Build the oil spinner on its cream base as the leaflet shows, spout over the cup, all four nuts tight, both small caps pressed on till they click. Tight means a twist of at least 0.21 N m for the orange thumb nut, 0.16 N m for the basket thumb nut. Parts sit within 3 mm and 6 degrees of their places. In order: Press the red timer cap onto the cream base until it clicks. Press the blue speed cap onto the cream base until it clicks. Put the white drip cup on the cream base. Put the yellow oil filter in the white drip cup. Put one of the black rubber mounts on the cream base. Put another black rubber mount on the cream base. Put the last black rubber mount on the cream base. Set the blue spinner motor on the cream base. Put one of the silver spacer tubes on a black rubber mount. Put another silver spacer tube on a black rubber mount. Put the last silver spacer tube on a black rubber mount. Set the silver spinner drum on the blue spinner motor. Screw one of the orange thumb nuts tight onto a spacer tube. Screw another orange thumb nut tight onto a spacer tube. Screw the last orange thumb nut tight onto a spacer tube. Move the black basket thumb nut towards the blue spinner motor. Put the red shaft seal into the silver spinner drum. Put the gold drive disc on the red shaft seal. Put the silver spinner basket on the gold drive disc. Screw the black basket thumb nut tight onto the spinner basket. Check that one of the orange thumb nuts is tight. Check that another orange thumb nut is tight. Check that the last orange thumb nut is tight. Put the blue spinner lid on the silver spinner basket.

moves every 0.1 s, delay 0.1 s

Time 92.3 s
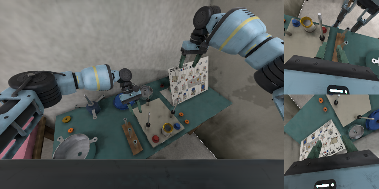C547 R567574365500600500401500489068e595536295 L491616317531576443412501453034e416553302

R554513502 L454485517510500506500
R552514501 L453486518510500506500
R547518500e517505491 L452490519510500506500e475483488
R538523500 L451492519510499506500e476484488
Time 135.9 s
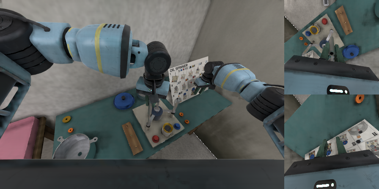C547 R603630366501600500401501489029e604562289 L510588311499600500405499531017e434520300

hold
hold
L500507500
L500514500e502503501
L500521500
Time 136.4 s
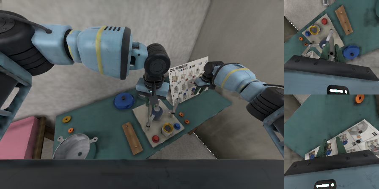C547 R603629366501600500401501489029e604562290 L510590311500600500405499531018e434521301

L500525501
L500527500
L500528500
L500528500
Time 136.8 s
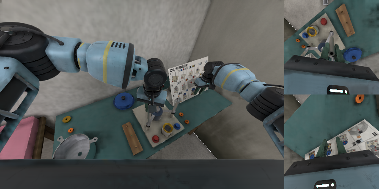C547 R603630366501600500401501489029e604562289 L510601311499600500405499531017e435525302

L500527500
L500525500e504511502
L500523500
L500517500
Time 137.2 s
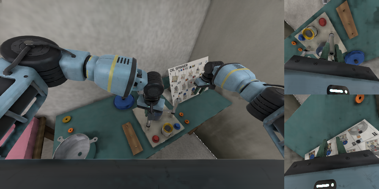C547 R603630366501600500401501489029e604562289 L510613311499600500405499531017e437532303

L500511500
L500505500
L500503500500500500514
L500501500500500500512
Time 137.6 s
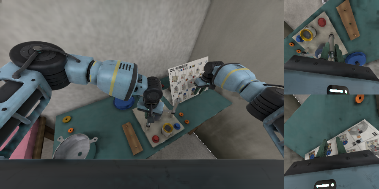C547 R603630366501600500401501489029e604562289 L510617311500600500405500531020e438535304

hold
hold
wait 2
L500493500
L500486500
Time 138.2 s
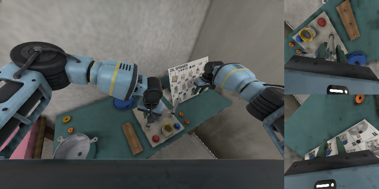C547 R603630366501600500401501489029e604562289 L510617310500600500405499531029e438535304

L500479500
L498474500
L492467499500502500500e488479496
L484463498500504500500e480476494
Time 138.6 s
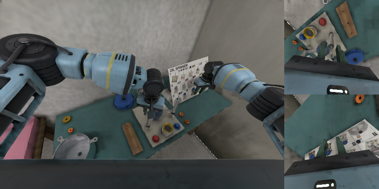C547 R603630366501600500401501489029e604562289 L509607311500600501405500531029e436531303

L471466495500505500500e468480492
L460473493499506500497e458485490
L452482492499506500507e452489487
L448488491499506500500e449494484
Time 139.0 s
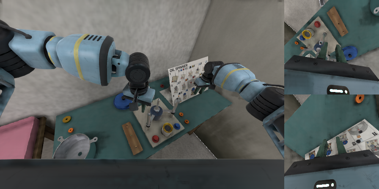C547 R603630366501600500401501489029e604562290 L495593309500600500408500539026e422522300

L447490491500507500500e448496480
L447494491500507501500e450501478
L448498490499506501500e451505475
L448501490499506501500e451507471
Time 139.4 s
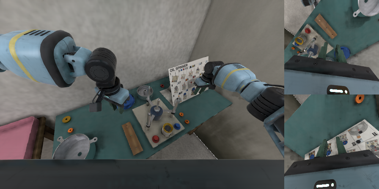C547 R603629366501600500401501489029e605562289 L472589304500600501412500548026e399520291

L447504491500506501500e454510468
L448506491500506500500e456512464
L449507492500506500500e460515462
L448509492500506501500e462518459
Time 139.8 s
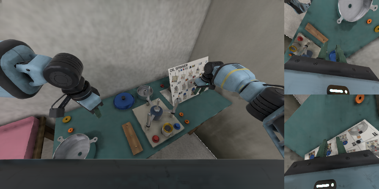C547 R603630366501600500401501489029e604562290 L449591301501600501417500556026e378525277

L448515492499506501500e465521457
L450518491499506501500e470520456
L451520491500506501500
L452524492500506500500
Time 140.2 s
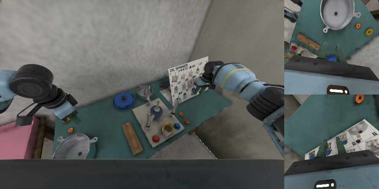C547 R603629366501600500401501489029e604562289 L426598297500600500423500564026e362533258

L455528494500506500500
L458532497500506501500
L464538497500506501500
L471543495500506501500
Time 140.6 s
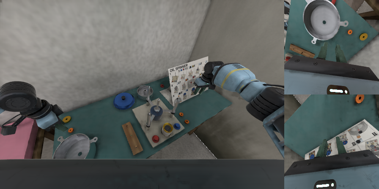C547 R603630366501600500401501489029e604562290 L407611295500600500429500571026e355543241

L480543494500506500500
L487539496500505500500
L493530498501504501500
L497520499
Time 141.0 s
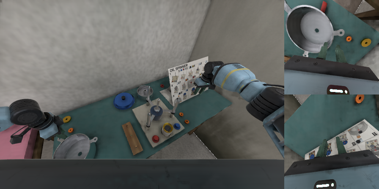C547 R603630366501600500401501489029e604562290 L399629293500600499435501576026e354547236

L499510500500501500500
hold
hold
L500500500
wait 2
L500506500
